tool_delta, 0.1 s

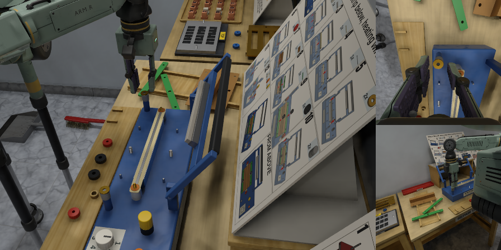R -130 517 783, 0 100 -1, 99 0 -16, 31. Base. Camera 660, -2 64 77, 100 4 0

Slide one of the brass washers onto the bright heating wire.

R501501503500500500500 B500500500
